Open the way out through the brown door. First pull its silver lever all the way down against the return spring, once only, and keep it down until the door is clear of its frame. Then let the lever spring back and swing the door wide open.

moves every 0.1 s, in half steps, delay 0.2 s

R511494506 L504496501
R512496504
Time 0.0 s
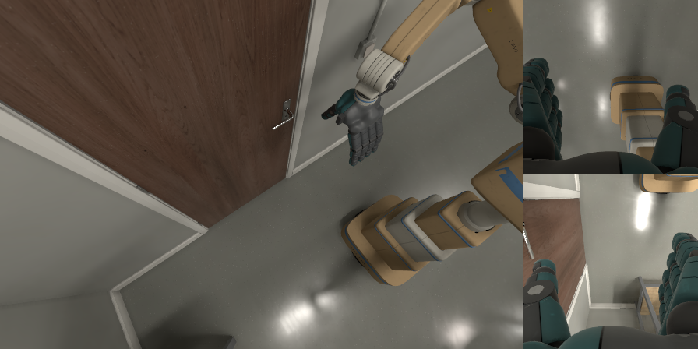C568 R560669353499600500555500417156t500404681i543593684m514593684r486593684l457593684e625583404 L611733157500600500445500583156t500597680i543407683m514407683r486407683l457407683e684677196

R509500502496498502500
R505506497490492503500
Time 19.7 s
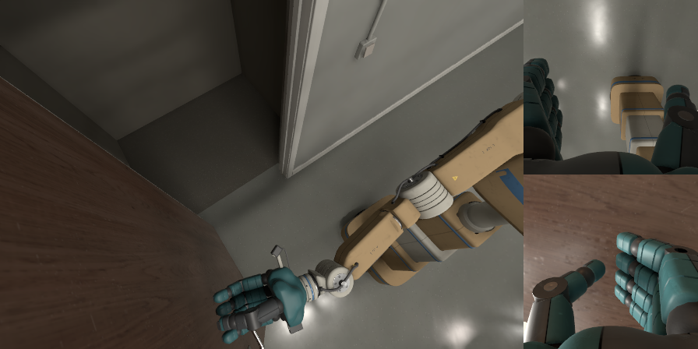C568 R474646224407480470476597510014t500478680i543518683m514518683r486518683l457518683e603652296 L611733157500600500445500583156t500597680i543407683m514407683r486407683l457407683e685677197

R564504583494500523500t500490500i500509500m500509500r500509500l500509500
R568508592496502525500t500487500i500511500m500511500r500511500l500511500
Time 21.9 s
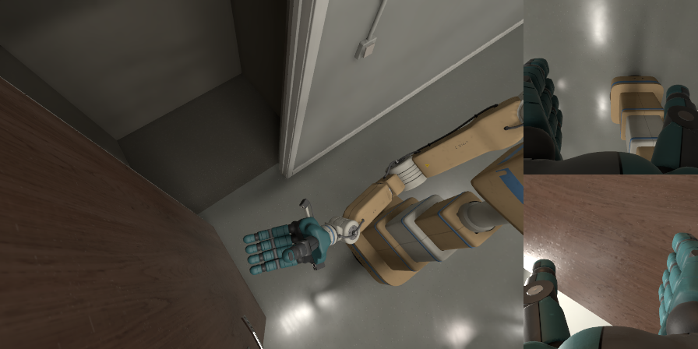C568 R497652257416454472451587506156t500404680i543593684m514593684r486593684l457593684e619694327 L611733157500600500445500583156t500597680i543407683m514407683r486407683l457407683e685677197

hold
hold
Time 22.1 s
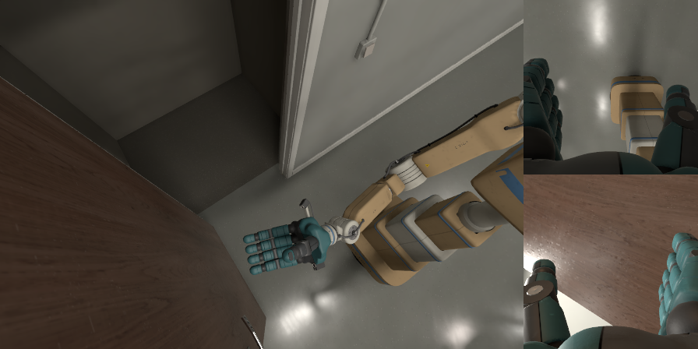C568 R497652257416454472451587506156t500404680i543593684m514593684r486593684l457593684e619694327 L611733157500600500445500583156t500597680i543407683m514407683r486407683l457407683e685677197

hold
hold
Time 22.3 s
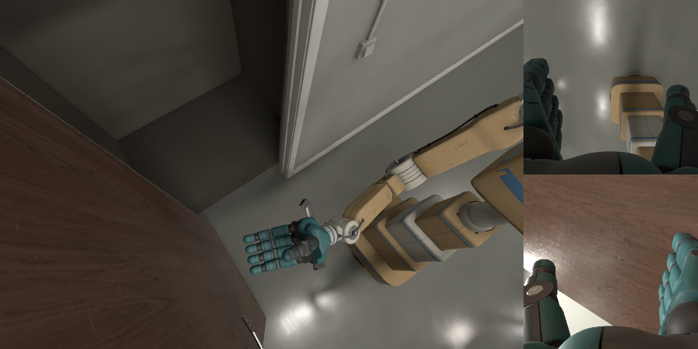C568 R497652257416454472451587506156t500404680i543593684m514593684r486593684l457593684e619694327 L611733157500600500445500583156t500597680i543407683m514407683r486407683l457407683e685677197

done
